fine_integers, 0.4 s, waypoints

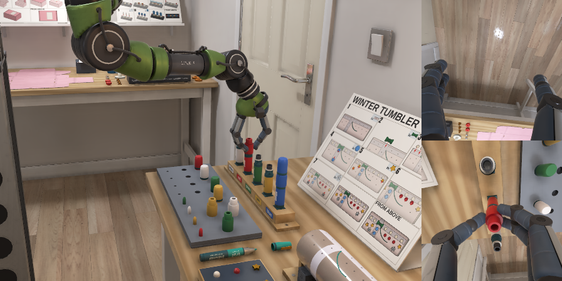R 546 -144 104, 0 0 -100, -100 10 0, 15, tips 0 -16 143, 12 16 145, -12 18 146. L 253 741 238, 0 0 -100, -100 0 0, 126, tips 0 75 145, 12 -74 147, -12 -74 147. Base. Camera 22 -1178 519, 34 88 -33, 93 -36 2
54564,-14383,10368,21052,-23268,-38,1548,0,-1553,14334,1151,1636,14538,-1151,1773,14560,25327,74100,23811,22197,-22190,1,12610,0,7519,14543,1151,-7409,14653,-1152,-7409,14653,0,0,0

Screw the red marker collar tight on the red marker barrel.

54597,-14591,10281,16940,-26423,-49,83,0,-317,13857,1151,643,14221,-1151,618,14179,25319,74105,23813,22204,-22198,-16,12610,0,7519,14542,1151,-7410,14652,-1151,-7410,14652,2,11,0
